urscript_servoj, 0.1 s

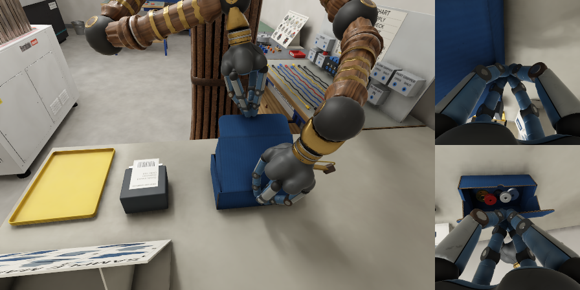R joints 39 56 -84 121 51 -94 23, 615 -12 235, 27 22 -94, 60 72 34, 5, tips 0 -14 181, 9 -2 183, 1 11 184, -8 -1 183. L joints 12 69 -88 47 91 -74 -100, 815 4 83, -12 -28 -95, 65 70 -29, 6, tips 0 15 180, 9 3 179, 1 -11 180, -9 2 180. Torso joints 500. Base. Camera 1145 -182 549, -76 12 -64, 10 99 6
servoj([0.6805, 0.9826, -1.4704, 2.1105, 0.8828, -1.6385, 0.4001]) # right
rq_move(249) # right
set_thumb([0.000, -0.014, 0.181]) # right
set_index([0.009, -0.002, 0.183]) # right
set_middle([0.001, 0.011, 0.184]) # right
set_ring([-0.008, -0.001, 0.183]) # right
servoj([0.2070, 1.2052, -1.5350, 0.8122, 1.5878, -1.2891, -1.7486]) # left
rq_move(247) # left
set_thumb([0.000, 0.015, 0.180]) # left
set_index([0.009, 0.003, 0.179]) # left
set_middle([0.001, -0.011, 0.180]) # left
set_ring([-0.009, 0.002, 0.180]) # left
set_torso([0.500])
set_base([0.000, 0.000, 0.0000])

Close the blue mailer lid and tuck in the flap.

servoj([0.7574, 0.9446, -1.6194, 2.2089, 0.6239, -1.5596, 0.4395]) # right
rq_move(255) # right
set_thumb([0.000, -0.004, 0.175]) # right
set_index([-0.005, 0.000, 0.177]) # right
set_middle([0.000, -0.005, 0.176]) # right
set_ring([0.005, 0.000, 0.176]) # right
servoj([0.2082, 1.2003, -1.5360, 0.8147, 1.5879, -1.2850, -1.7430]) # left
rq_move(255) # left
set_thumb([0.000, 0.010, 0.177]) # left
set_index([0.006, 0.000, 0.176]) # left
set_middle([0.001, -0.004, 0.176]) # left
set_ring([-0.003, 0.002, 0.176]) # left
set_base([0.000, 0.000, 0.0001])
